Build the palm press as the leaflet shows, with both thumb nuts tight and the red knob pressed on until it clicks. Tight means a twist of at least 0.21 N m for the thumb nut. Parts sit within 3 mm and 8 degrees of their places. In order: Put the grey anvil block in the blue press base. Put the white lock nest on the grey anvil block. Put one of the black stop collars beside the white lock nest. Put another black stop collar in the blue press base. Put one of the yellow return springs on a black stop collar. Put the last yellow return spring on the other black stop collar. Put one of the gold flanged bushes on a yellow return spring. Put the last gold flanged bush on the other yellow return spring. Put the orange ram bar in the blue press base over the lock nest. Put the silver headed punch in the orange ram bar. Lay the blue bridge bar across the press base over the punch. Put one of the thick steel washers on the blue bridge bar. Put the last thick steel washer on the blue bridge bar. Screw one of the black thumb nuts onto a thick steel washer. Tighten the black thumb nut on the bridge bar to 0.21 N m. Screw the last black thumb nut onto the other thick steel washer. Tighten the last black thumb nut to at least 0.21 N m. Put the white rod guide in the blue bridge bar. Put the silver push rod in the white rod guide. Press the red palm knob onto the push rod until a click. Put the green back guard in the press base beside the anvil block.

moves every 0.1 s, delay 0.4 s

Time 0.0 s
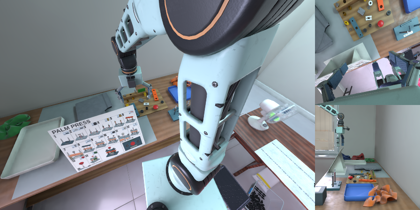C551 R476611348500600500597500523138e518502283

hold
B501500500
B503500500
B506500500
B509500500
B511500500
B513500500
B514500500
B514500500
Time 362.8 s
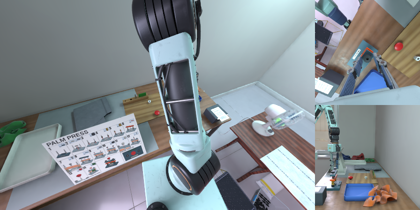C551 R538648357500600500403500525041e507513306

R500500500500469500500
R500500500500469500500
R500500500500470500500
R500500500500470500500
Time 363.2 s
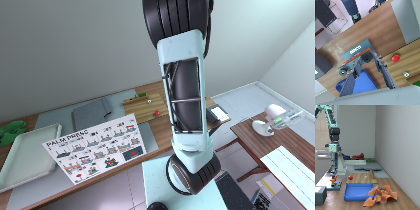C551 R537648356500600500401500487041e512512306

R500500500500470500500
R500499500500470500500
R500499500500470500500
R500500500500471500500
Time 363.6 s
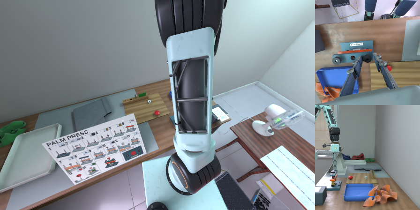C551 R538648355500600500418500443041e516510305

R500501500500470500500
R500500500500469500500
R500500500500469500500
R500500500500470500500
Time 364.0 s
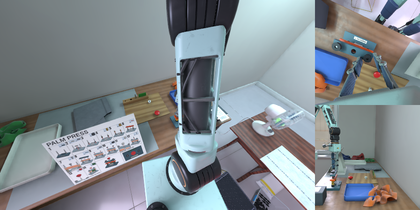C551 R539648354500600500457500410041e519509305

R500500500500470500500
R500500500500470500500
R500500500499469500500
R500500500499470500500
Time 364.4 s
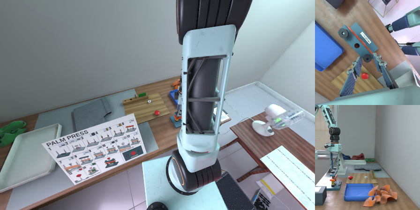C551 R540648354500600500502500400041e523509304

R501500500500470500500
R501500500500470500500
R500500500500470500500
R499500500500470500500
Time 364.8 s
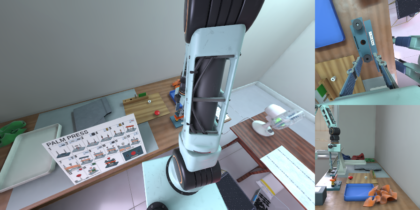C551 R541648354500600500541500409041e525508304

R500500499500470500500
R500500500500475500500
R500500500500487500500
hold
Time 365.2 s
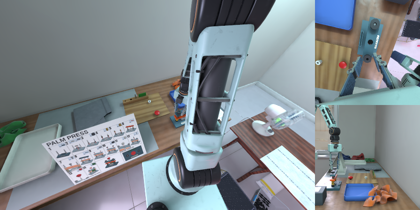C551 R542648355501600500581499442041e528508304

hold
hold
R500500501
hold
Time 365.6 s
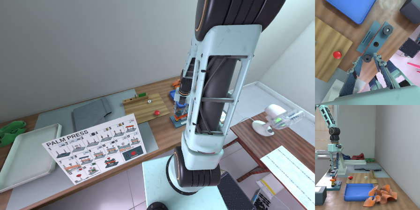C551 R542648355501600500596499472041e530508303

hold
hold
R500500500500500500460
hold
hold
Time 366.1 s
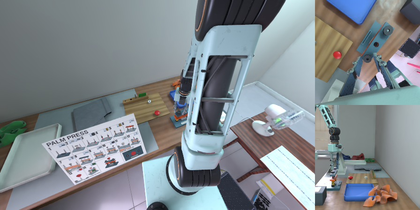C551 R542648355501600500596499472041e530508303

hold
hold
hold
hold
hold
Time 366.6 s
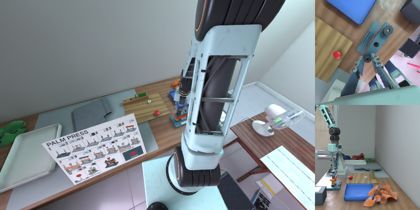C551 R542648355501600500596499472026e530508303

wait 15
R500500500500508500500
R500500500500523500500
R500500500500535500500
R500500500500539500500
R500500500500539500500
R500500500500539500500
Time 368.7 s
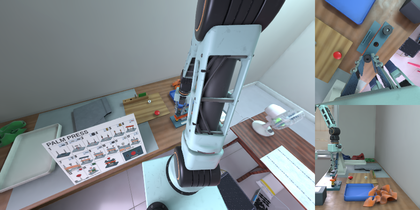C551 R542648355501600500596499471026e530508303

R500500500500540500500
R500500500500540500500
R500500500500539500500
R500500500500539500500
